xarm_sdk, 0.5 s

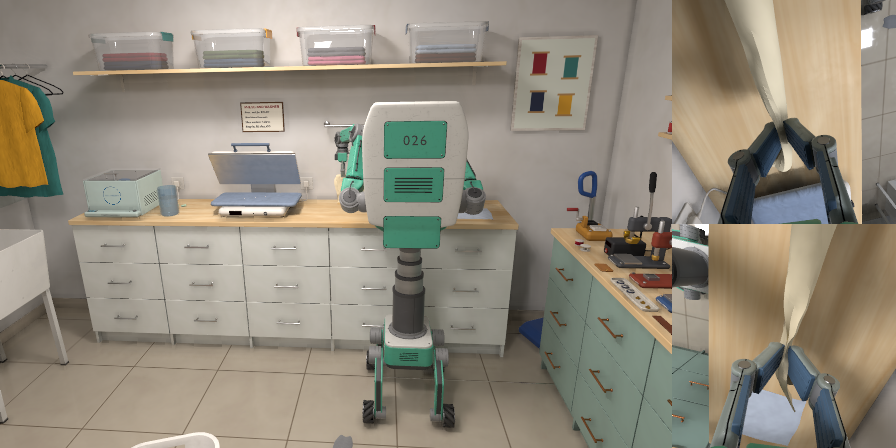R 546 24 228, -10 0 -100, 100 0 -10, 4. L 546 371 228, -9 0 -100, -100 0 9, 4. Base. Camera -2179 122 827, 94 10 -31, 10 -99 -2
right.set_servo_cartesian([546.3, 23.5, 227.8, -174.4, 0.2, 89.9])
right.set_gripper_position(27)
left.set_servo_cartesian([546.2, 371.4, 227.8, 174.8, -0.1, -90.0])
left.set_gripper_position(27)
base.move(0.0, 0.0, 0.0)

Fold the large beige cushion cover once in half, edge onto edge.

right.set_servo_cartesian([633.5, 24.9, 236.4, -196.7, 0.4, 90.0])
right.set_gripper_position(0)
left.set_servo_cartesian([634.1, 371.9, 236.0, 197.1, -0.3, -90.0])
left.set_gripper_position(0)
base.move(0.0, -0.1, 0.0)
